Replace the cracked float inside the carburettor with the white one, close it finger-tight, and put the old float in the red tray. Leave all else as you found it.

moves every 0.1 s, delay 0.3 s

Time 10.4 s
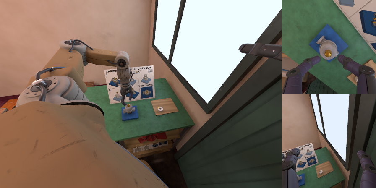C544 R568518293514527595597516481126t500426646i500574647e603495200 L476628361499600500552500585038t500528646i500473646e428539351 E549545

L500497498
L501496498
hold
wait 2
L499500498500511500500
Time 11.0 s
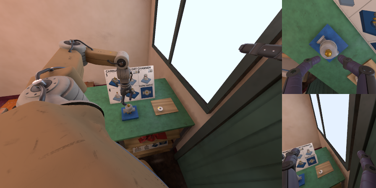C544 R568518293514527595597516481126t500426646i500574647e603495200 L476627361500600500552500585038t500528646i500473646e429539351 E549545

L499503498500524500500
L500505498500536500500
L500506497500544500500
L499506497500548500500
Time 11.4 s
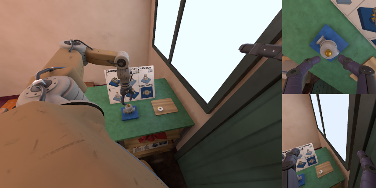C544 R568518293514527595597516481126t500426646i500574647e603495200 L476628361500600500566500575038t500528646i500473646e428539351 E549545

L499507497500549499500
L499508498500542499500
L499509498500534500500
L500508498500525500500e505500502
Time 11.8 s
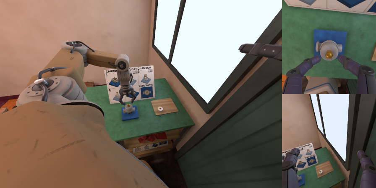C544 R568518293514527595597516481126t500426646i500574647e603495200 L476632360500600500599500514038t500528646i500473646e429540351 E549545

L500506499500517500500e503499501
L500502499501509500500e503501501
hold
hold
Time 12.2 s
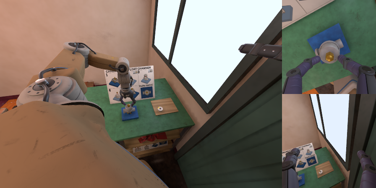C544 R568518293514527595597516481126t500426646i500574647e603495200 L476636360500600499596500474038t500528646i500473646e430541351 E549545

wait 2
L500499498t500495500i500505500
L501499498
Lt500495500
Lt500495500i500505500
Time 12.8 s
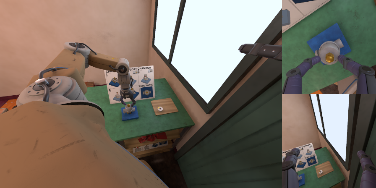C544 R568518293514527595597516481126t500426646i500574647e603495200 L476636360500600500596500471038t500528646i500473646e430541351 E549545

Lt500495500i500505500
Lt500495500
Lt500495500i500505500
Lt500495500i500505500
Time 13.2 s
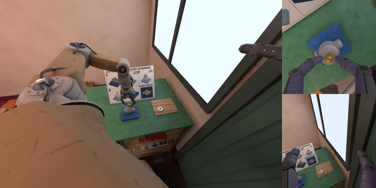C544 R568518293514527595597516481126t500426646i500574647e603495200 L476636360500600500596500471025t500521646i500479646e430541351 E549545

Lt500499500
Lt500499500i500501500
Lt500492497i500511496
L500499499500499499500t500484493i500521490
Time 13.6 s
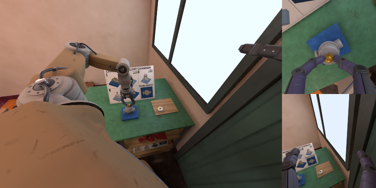C544 R568518293514527595597516481126t500426646i500574647e603495200 L476636360500600500596500471016t500517647i500484647e430541351 E549545

L500499499500492500500t500479490i500528486
L500498499500483500500i500527486
L500498499500473500500
L500498499500463500500
L500498499500456500500
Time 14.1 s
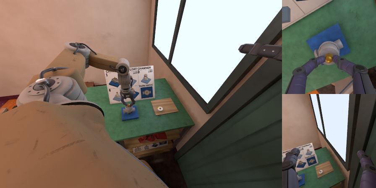C544 R568518293514527595597516481126t500426646i500574647e603495200 L476637360500600500599500484013t500515646i500485646e430542351 E549545

L500498499500450500500
L500498499500448500500e502499501
L500498499500448500500
L500498499500447500500
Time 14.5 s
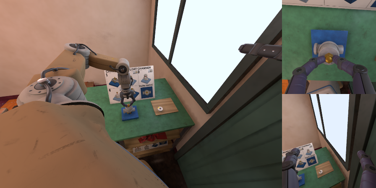C544 R568518293514527595597516481126t500426646i500574647e603495200 L476637360500600500589500546013t500515646i500485646e430542351 E549545

L500498499500448500500
L500498498500448500500
L500498498500447500500
L500498499500448501500e502499501
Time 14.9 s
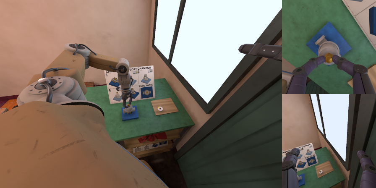C544 R568518293514527595597516481126t500426646i500574647e603495200 L476637360501600500530500595013t500514646i500485646e430543351 E549545

L500498499500448501500
L500498498500448500500
L500498498500447500500
L500498499500448500500
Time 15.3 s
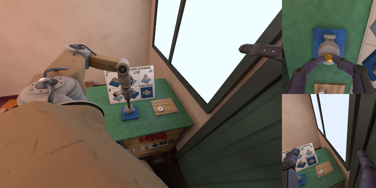C544 R568518293514527595597516481126t500426646i500574647e603495200 L476636360500600500444500583013t500515646i500485646e430543351 E549545

L500498499500448500500
L500497498500448500500e502499501
L500498498500448500500
L500498499500447500500
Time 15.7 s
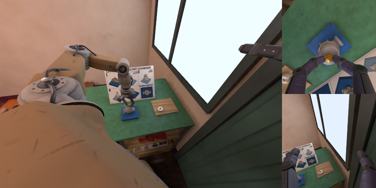C544 R568518293514527595597516481126t500426646i500574647e603495200 L476636360500600500402500519013t500514646i500485646e429544351 E549545

L500497499500447500500
L500498499500448500500
L500498499500447500500
L500497499500448500500
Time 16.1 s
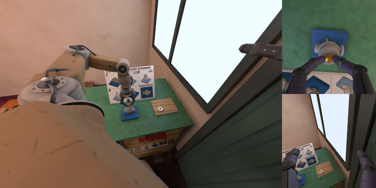C544 R568518293514527595597516481126t500426646i500574647e603495200 L476636360500600500412500452013t500515646i500485646e429544351 E549545

L500498499500452500500e502498501
L500498499501470500500
L500497499501489500500
L500498499
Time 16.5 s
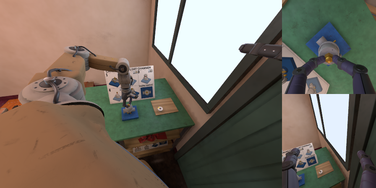C544 R568518293514527595597516481126t500426646i500574647e603495200 L476636360500600499471499404013t500515646i500486646e429544351 E549545

hold
Lt500485494i500521491
Lt500495498i500507497
Lt500501500i500499500
Lt500503500i500497500
Lt500504500i500495500
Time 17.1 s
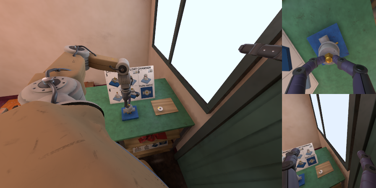C544 R568518293514527595597516481126t500426646i500574647e603495200 L476636360500600500480500402015t500516646i500485646e429544351 E549545

Lt500506500i500493500
Lt500506500
Lt500503500i500497501
L500498498500504500500
L500498498500524500500
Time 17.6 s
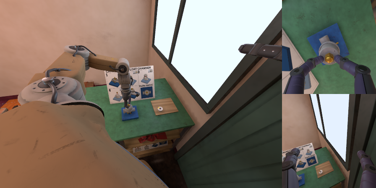C544 R568518293514527595597516481126t500426646i500574647e603495200 L476636360500600500480500402029t500523646i500478646e429544351 E549545

L500498499500546500500
L499498499500556500500
L500499498500557500500
L500499498500558500500
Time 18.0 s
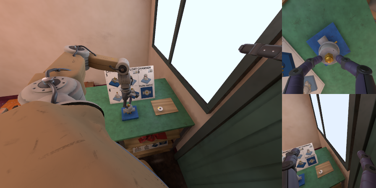C544 R568518293514527595597516481126t500426646i500574647e603495200 L476636360500600500447500415029t500523646i500478647e429544351 E549545

L500498499500558500500
L500498499500557500500e501495501
L500498499501558500500
L500498498501557500500
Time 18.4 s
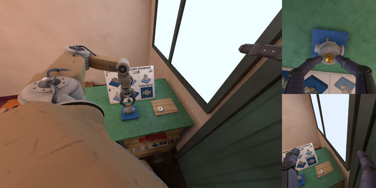C544 R568518293514527595597516481126t500426646i500574647e603495200 L476636360500600500400500497029t500523646i500478647e429544351 E549545

L500499498500559500500
L500499499500559500500
L500498499500557500500
L500498498500558500500
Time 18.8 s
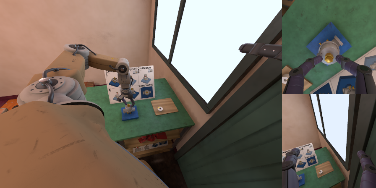C544 R568518293514527595597516481126t500426646i500574647e603495200 L476636360500600500426500567029t500523646i500478647e429543351 E549545

L500498498500557500500e502496501
L499498499501558500500
L500498499501558500500
L500499498500557500500
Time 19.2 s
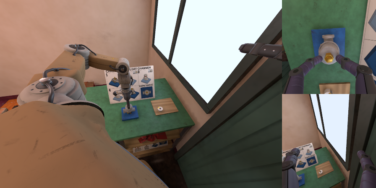C544 R568518293514527595597516481126t500426646i500574647e603495200 L476636360500600499503501600029t500523646i500478647e430542351 E549545

L500498499500558500500
L500498499500557500500
L500498499500558500500
L500498498500557499500e501495501
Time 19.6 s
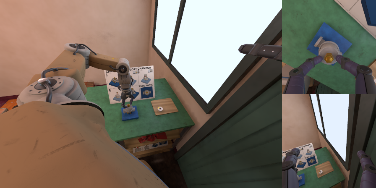C544 R568518293514527595597516481126t500426646i500574647e603495200 L476636360500600500578500562029t500523646i500478647e430542351 E549545

L500498498500558499500
L500498499501557500500
L499499499501554500500
L499499498500533500500
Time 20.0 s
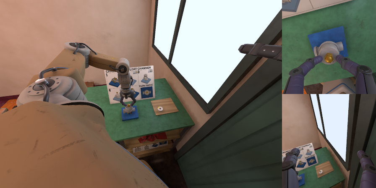C544 R568518293514527595597516481126t500426646i500574647e603495200 L476636360500600500595500469029t500523646i500478647e430541351 E549545

L499498498500512500500
L500498499
hold
Lt500495500i500506500
